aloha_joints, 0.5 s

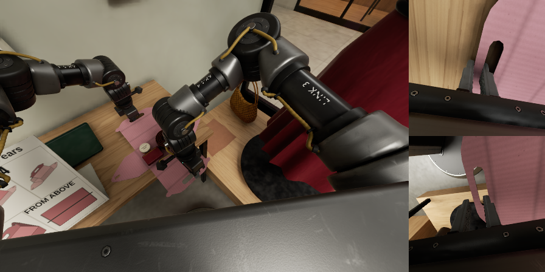R joints 95 -11 -116 109 -65 8 82, 320 6 36, -17 -12 -98, 79 57 -21, 23. L joints 92 22 -122 73 -61 -1 89, 642 278 15, 17 13 -98, -79 -57 -21, 13. Torso joints 719. Base. Camera 119 -9 601, 54 -7 -84, -13 -99 0
[1.607, 0.376, -2.124, 1.266, -1.059, -0.026, 1.556, 0.11, 1.661, -0.193, -2.017, 1.907, -1.127, 0.144, 1.439, 0.21, 0.719, 0.000, 0.000, 0.000]

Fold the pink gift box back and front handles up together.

[1.604, 0.375, -2.125, 1.263, -1.055, -0.027, 1.555, 0.09, 1.585, -0.201, -2.078, 1.884, -1.106, 0.069, 1.422, 0.21, 0.721, 0.000, 0.000, 0.000]
